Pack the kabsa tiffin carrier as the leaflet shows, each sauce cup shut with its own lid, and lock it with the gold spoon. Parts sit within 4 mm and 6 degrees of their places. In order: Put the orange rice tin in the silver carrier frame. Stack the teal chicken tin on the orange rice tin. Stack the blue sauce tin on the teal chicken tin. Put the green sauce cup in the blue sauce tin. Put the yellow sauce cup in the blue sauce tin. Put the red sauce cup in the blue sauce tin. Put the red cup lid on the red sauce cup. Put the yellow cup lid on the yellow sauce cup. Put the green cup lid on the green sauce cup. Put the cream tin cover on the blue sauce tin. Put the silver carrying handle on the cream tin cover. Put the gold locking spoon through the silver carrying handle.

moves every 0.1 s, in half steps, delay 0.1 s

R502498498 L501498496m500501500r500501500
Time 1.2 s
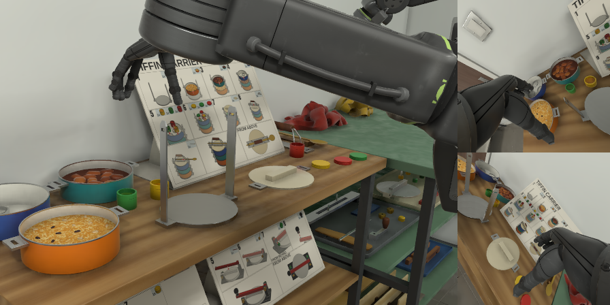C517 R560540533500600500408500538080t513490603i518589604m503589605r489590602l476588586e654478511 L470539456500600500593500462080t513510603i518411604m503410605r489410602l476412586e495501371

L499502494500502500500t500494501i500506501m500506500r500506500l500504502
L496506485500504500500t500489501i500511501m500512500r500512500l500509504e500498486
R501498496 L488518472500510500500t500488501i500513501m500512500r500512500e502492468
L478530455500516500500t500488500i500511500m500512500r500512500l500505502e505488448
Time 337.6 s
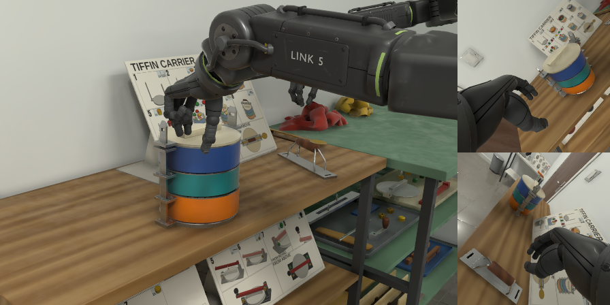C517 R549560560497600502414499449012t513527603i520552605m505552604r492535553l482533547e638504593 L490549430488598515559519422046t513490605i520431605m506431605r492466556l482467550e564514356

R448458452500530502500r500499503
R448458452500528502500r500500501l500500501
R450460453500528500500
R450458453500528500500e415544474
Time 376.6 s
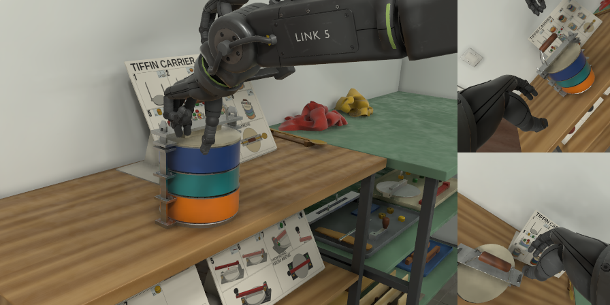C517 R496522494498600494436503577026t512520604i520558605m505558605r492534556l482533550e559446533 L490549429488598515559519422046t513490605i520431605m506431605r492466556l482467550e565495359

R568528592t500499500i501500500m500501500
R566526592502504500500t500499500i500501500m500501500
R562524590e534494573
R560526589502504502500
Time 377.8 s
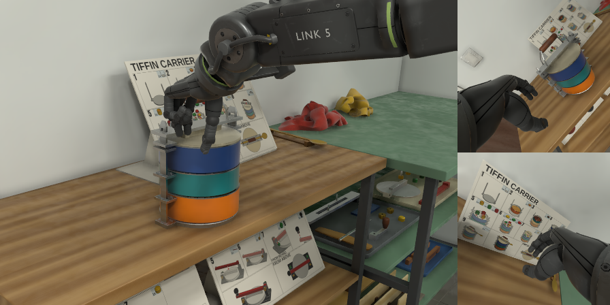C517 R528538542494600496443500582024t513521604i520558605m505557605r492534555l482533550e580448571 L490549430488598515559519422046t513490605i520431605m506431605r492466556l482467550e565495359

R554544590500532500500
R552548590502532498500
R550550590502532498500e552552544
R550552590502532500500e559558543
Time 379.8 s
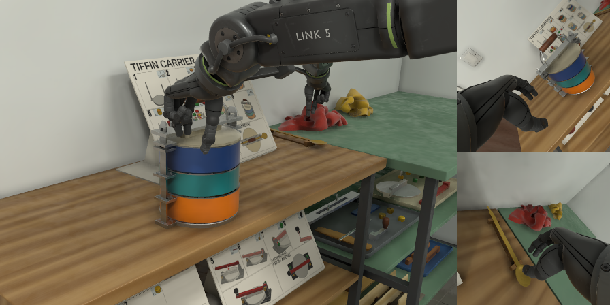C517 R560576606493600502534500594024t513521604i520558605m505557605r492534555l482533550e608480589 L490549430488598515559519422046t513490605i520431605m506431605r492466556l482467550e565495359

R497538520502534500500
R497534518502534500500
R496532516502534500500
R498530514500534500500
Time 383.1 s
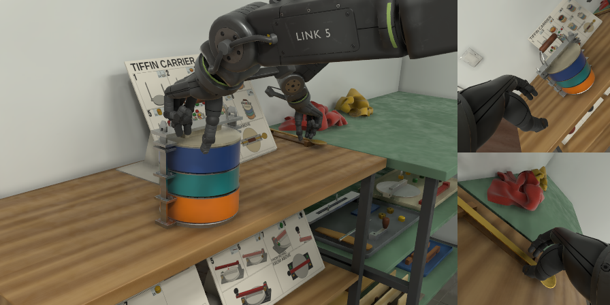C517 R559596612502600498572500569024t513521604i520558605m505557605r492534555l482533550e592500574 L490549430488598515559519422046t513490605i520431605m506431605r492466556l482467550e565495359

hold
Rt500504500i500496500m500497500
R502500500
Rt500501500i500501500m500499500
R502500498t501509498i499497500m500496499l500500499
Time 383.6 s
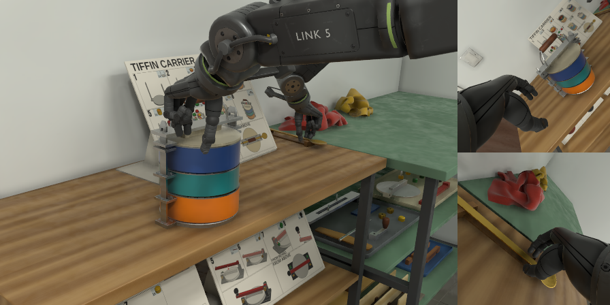C517 R559596612501600499572500569019t513523604i520555605m505555605r492534555l482533550e592500573 L490549430488598515559519422046t513490605i520431605m506431605r492466556l482467550e565495359

Rt500501500i500499500m500499500l499500500
R502500498t500506498i500497499m500497499l500500499
R500500500t499497501i501500500m500501501r500500501l500500501
hold
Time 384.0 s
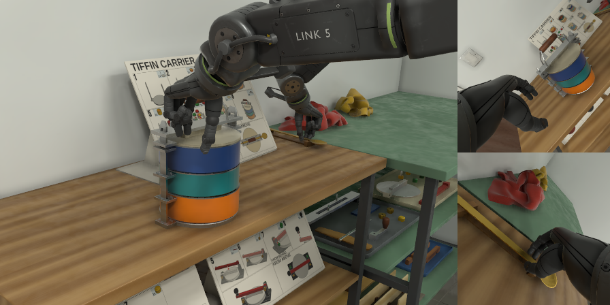C517 R559596612501600499572500569013t513527604i520554605m505553605r492534555l482533550e592501573 L490549430488598515559519422046t513490605i520431605m506431605r492466556l482467550e565495359

R500500498i500501501
hold
hold
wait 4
R502498500
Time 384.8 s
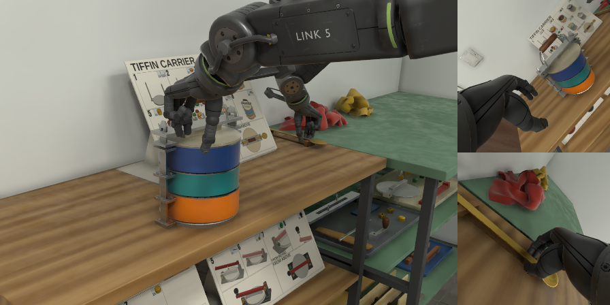C517 R558597612501600499572500569016t512525604i520554605m505554605r492534556l482533550e591501572 L490549430488598515559519422046t513490605i520431605m506431605r492466556l482467550e565495359

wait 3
R502496498
hold
R504494501
R506494501
hold
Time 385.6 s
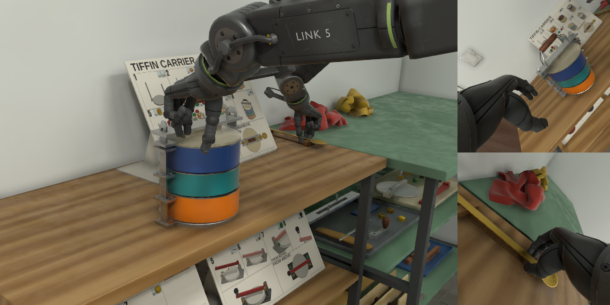C517 R558596612501600499572500569016t512525604i520554605m505554605r492534556l482533550e591501573 L490549430488598515559519422046t513490605i520431605m506431605r492466556l482467550e565495359

R504494501
hold
R502496500
hold
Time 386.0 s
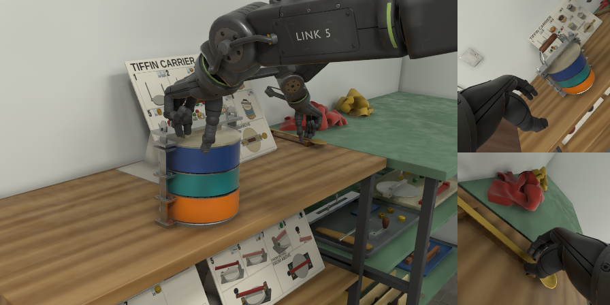C517 R559596613501600499572500569016t512525604i520554605m505554605r492534556l482533550e592500573 L490549430488598515559519422046t513490605i520431605m506431605r492466556l482467550e565495359

hold
hold
R502500498
R503500496
R501500496
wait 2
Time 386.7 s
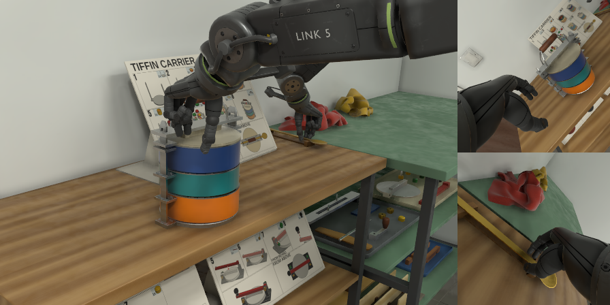C517 R559596612501600499572500569016t512525604i520554605m505554605r492534556l482533550e592501573 L490549430488598515559519422046t513490605i520431605m506431605r492466556l482467550e565495359

R502500498
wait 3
Rt500503500i500497500m500497500
Rt500505500i500495500m500494500
Rt500505500i500495500
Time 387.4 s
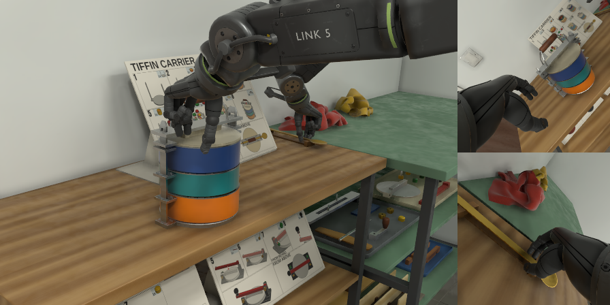C517 R559596612501600499572500569015t512525604i520554605m505553606r492534556l482533550e592501573 L490549430488598515559519422046t513490605i520431605m506431605r492466556l482467550e565495359

Rt500505500i500494500m500494500
Rt501500500m500499499
Rt501511496i499495498m499494497r500500499l500500499
Rt503523490i498491495m499490494r500500497l501500498
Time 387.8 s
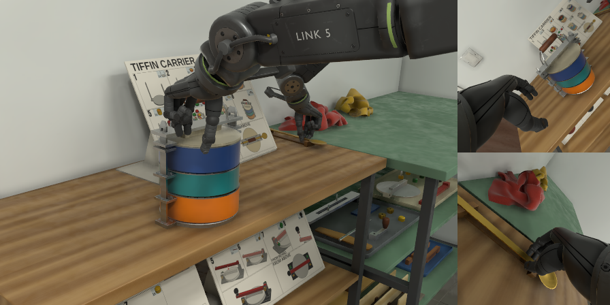C517 R559596612501600499572500569009t512528605i520549606m506549606r492534556l482533550e592501573 L490549430488598515559519422046t513490605i520431605m506431605r492466556l482467550e565495359

Rt504531485i497487494m499486493
Rt504529486l501500498
Ri497486494r500500498l500500498
Rt503527487m499485492r500500498l500500498
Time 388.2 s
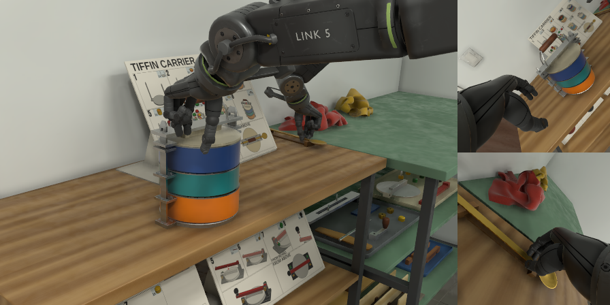C517 R559596612501600499572500569006t513531604i520549605m506549605r492533553l483533548e592501573 L490549430488598515559519422046t513490605i520431605m506431605r492466556l482467550e565495359

Rr500500498l500500498
R502500500
R502498500i499488495m497488494r500500498l500500498
R502492500
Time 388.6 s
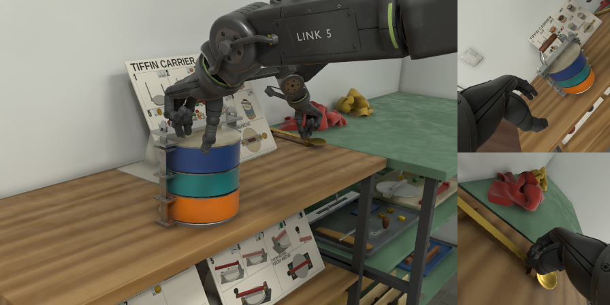C517 R559595612501600499572500569000t513534603i518546604m508546604r492533551l482533546e592500573 L490549430488598515559519422046t513490605i520431605m506431605r492466556l482467550e565495359

R502486498
R503482496t504525486i498491496r500501498l500501499
R505482495
R505486497i498493497l500501499e495486503
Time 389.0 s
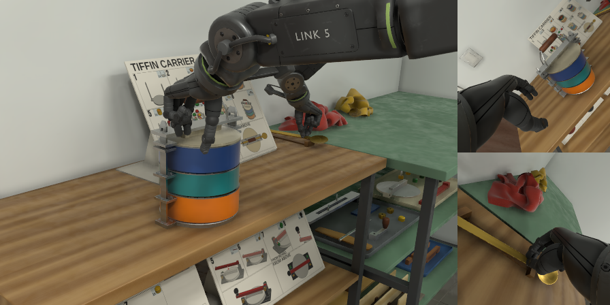C517 R558594612501600499572500569000t512534603i520544604m508545604r492533549l482533545e592499575 L490549430488598515559519422046t513490605i520431605m506431605r492466556l482467550e565495359

R504490499
R502494500t505526486r499501499l500501499
R502496500
hold
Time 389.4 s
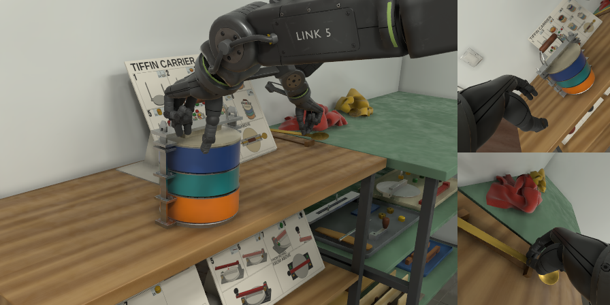C517 R559592612501600499572500569000t512534603i519544604m508545604r492534548l482534543e592496576 L490549430488598515559519422046t513490605i520431605m506431605r492466556l482467550e565495359

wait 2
R502500498
hold
R502504498t506526485r500501499
R502506498
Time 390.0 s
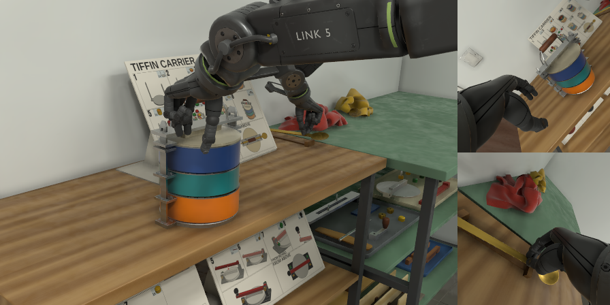C517 R559593612501600499572500569000t512534603i519544604m508546604r491535547l482535543e592497576 L490549430488598515559519422046t513490605i520431605m506431605r492466556l482467550e565495359

R502510498
R504510501
R502510498
R502508498
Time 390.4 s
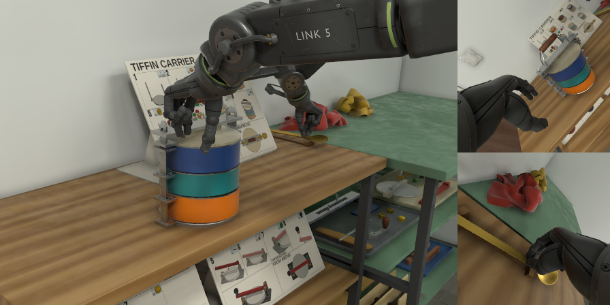C517 R559594612501600498572500569000t513534603i519544604m508546604r491536547l482535543e592498574 L490549430488598515559519422046t513490605i520431605m506431605r492466556l482467550e565495359

R500506498
R500504500
R500504500
hold
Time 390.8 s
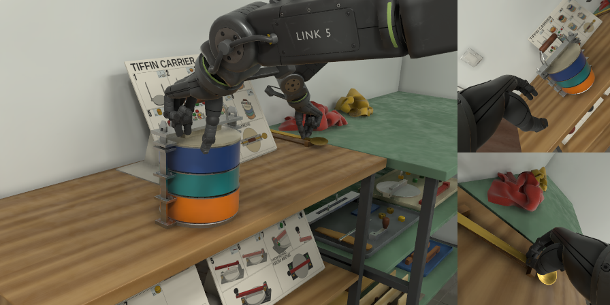C517 R559595612501600499572500569000t513534603i519545604m508546604r491536547l482535543e591500573 L490549430488598515559519422046t513490605i520431605m506431605r492466556l482467550e565495359

hold
hold
R502504498t504514494i499496499m497493497
Rt501500500i500499500m500499500
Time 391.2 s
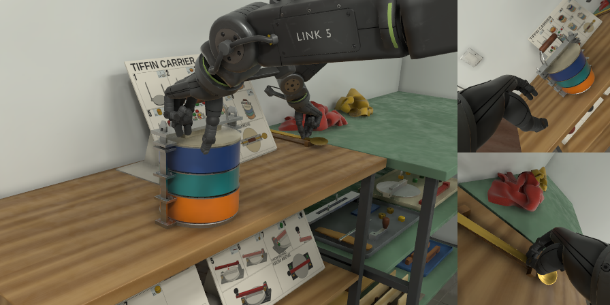C517 R559595612501600499572500569000t512535603i519545604m508546604r491536547l482535543e591500573 L490549430488598515559519422046t513490605i520431605m506431605r492466556l482467550e565495360

Rt500499500i500501500m501500500
Rt500498500i500501499m501501499
Rt500497500i500501499m500501499
Rt500496500i500502499m500502499
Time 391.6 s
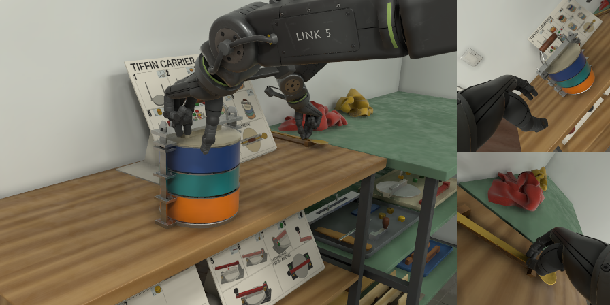C517 R559596612501600499572500569001t512534603i520547604m508549605r491536547l482535543e591500573 L490549430488598515559519422046t513490605i520431605m506431605r492466556l482467550e565495360

Rt500490502i500508501m499507500r500500502l500500502
Rt500487502i500509501r500499503l500499503
Rt501485503i500506501m498504501r500498506l500498505
Rt501485503m498501501r500499503
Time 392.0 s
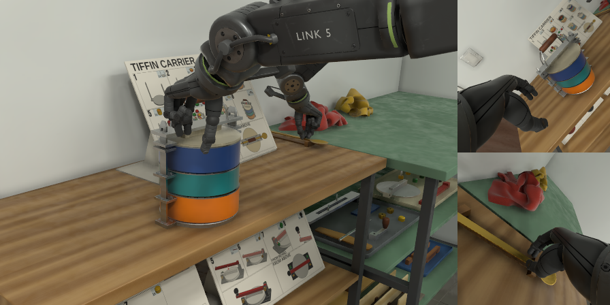C517 R559596612501600499572500569014t512528603i520555605m507555605r492535549l482534545e591500573 L490549430488598515559519422046t513490605i520431605m506431605r492466556l482467550e565495360

R502500500t500496501l500500502
Rt500503500r500500502l501500501
Rl501500501
hold
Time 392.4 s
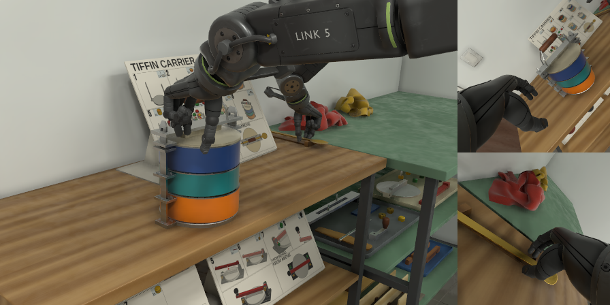C517 R558596612501600498572500569022t513521605i520555605m506555605r492534553l482533548e591500573 L490549430488598515559519422046t513490605i520431605m506431605r492466556l482467550e565495359

Rr500500502l500500502
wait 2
Rr500500501
R502498498500498500500
R502498498502494498500
R502500498502490498500
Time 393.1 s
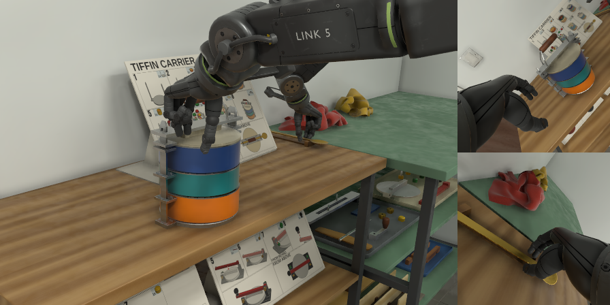C517 R559596612501600499572500569020t513523605i520555605m506555605r492534555l482533550e591500573 L490549430488598515559519422046t513490605i520431605m506431605r492466556l482467550e565495359

R502500498502488498500
R502500498502488500500
R502500498502488500500
R500500498502488500500
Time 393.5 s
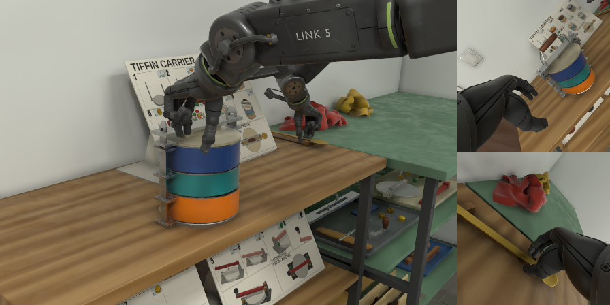C517 R558596612502600500568498574020t513523605i520555605m506555605r492534556l482533550e591500573 L490549430488598515559519422046t513490605i520431605m506431605r492466556l482467550e565495359

R500500498500490500500
R500498498500494500500
R502498498500496500500
hold
